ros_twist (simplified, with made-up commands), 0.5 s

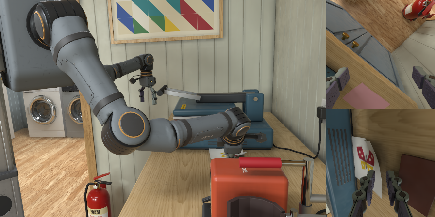R 565 -308 34, 48 50 -72, -49 -52 -70, 22. L 640 307 130, 0 0 -100, 0 100 0, 106. Camera -133 -893 400, 57 79 -21, 80 -59 -5

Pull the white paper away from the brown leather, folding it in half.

right_twist: {linear: {x: 0.004, y: 0.004, z: -0.002}, angular: {x: 0.01, y: 0.00, z: 0.00}}
right_gripper: {position: 0.022}
left_twist: {linear: {x: 0.000, y: 0.000, z: 0.000}, angular: {x: 0.00, y: 0.00, z: 0.00}}
left_gripper: {position: 0.106}
